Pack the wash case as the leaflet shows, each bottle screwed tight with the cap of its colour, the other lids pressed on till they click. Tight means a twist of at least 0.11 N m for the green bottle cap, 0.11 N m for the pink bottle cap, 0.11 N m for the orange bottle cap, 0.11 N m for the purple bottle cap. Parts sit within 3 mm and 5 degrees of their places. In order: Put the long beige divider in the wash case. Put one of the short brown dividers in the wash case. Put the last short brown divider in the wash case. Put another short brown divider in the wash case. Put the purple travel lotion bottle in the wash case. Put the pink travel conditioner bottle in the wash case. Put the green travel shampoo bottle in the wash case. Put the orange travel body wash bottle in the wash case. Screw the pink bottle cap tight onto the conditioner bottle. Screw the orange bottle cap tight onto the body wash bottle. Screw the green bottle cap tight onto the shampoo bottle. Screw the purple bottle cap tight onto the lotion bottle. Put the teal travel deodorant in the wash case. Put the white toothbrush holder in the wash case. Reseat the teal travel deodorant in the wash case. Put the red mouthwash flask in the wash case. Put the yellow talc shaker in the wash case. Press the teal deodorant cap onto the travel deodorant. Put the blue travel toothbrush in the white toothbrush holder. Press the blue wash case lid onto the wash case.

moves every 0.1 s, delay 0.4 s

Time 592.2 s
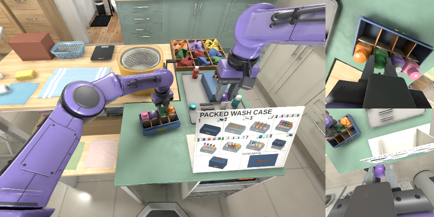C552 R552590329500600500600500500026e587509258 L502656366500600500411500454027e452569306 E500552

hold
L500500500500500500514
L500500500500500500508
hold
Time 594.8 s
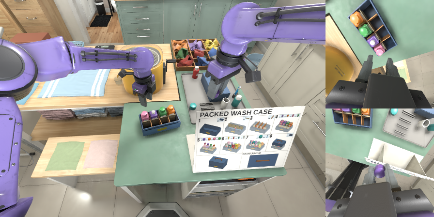C552 R546591335501600500582499558026e590515267 L483627357501600500455501411035e432539298 E500552

R492501506500478500500 L479482489499479500500
R492501506500479500500 L483485490499479500500
R492501506500479500500 L487487490499479500500
R493501506501478500500 L488488490499478501500
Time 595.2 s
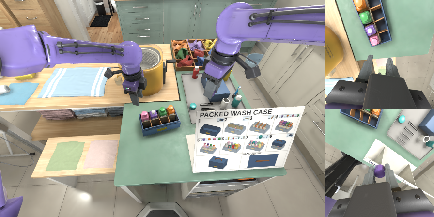C552 R543592337501600500564500577026e591517271 L474620353501600501480501402035e426531292 E500552

R492502506501478500500 L489488489499478501500
R490503507500478500500 L488489489499478500500
R487504508500479500500e497511515 L489489490500479500500
R484506509500479500500 L489489491500479500500
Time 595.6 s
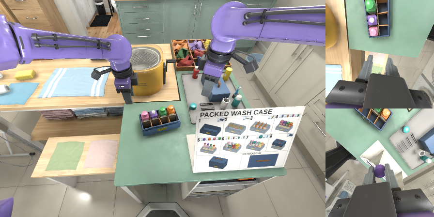C552 R540592339501600500542500591026e591520275 L468614349501600500505500400035e423525286 E500552

R482508509500479501500 L489489491500478500500
R481509509500478501500 L489489490500478500500
R480510509501478500500 L488490490499478500500
R480510509501478500500 L488489489499479500500
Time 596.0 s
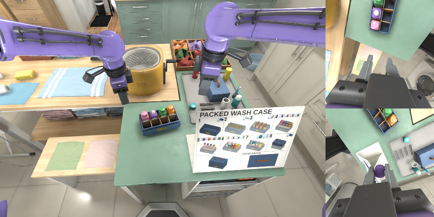C552 R537593341501600500517500599026e590523279 L464610345501600500531500405035e422520281 E500552

R479510509501479500500 L489489490499479500500
R479509510500479500500 L489488490500479501500e500490484
R480509511500479500500 L490488490500479501500
R480509510500478501500 L489488490500479500500
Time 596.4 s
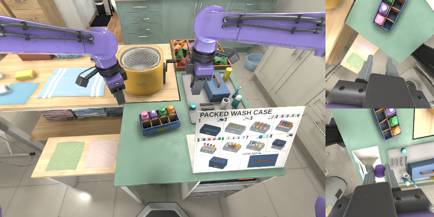C552 R530596344500600500491500600026e587527284 L460606342501600500555500416035e422516275 E500552

R480509510500478501500 L489488490500478500500
R480509510501478500500 L489488490500478500500
R479509510501478500500e485517514 L490489490499478500500
R480509510501479500500e485517514 L490489490499479500500
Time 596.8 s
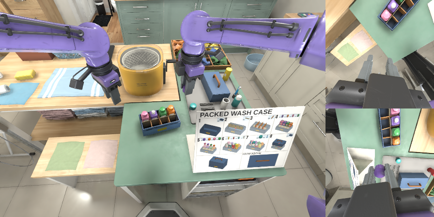C552 R523599348501600500466500594026e582531290 L456602339500600500574500433035e422512270 E500552

R480509509500479500500 L490489490499479500500
R481510510500479500500 L490489490500479500500
R481511510500478500500 L490489490500479500500
R481511509501478501500 L490489490500480500500
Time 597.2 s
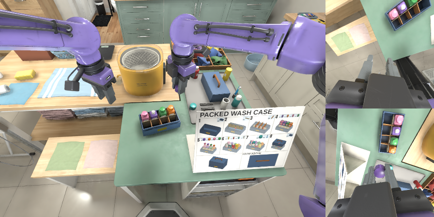C552 R516602352500600500443500582026e577536295 L452598335500600501589500454035e423509264 E500552

R482513509501478501500 L490490491499482500500
R482517508501479501500 L492492493499485500500e494498491
R483523507500479500500 L494494495500489500500e485502495
R483527507500479500500 L496497498500493500500e484503498
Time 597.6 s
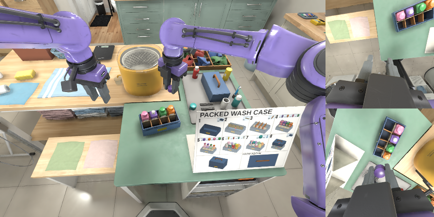C552 R510606355500600500424500565026e571541299 L449594332500600501598500478035e425506258 E500552

R483529506500478500500 Le491502500
R484530506501478500500
R484530505501478500500
R484530506501479500500 L501499499
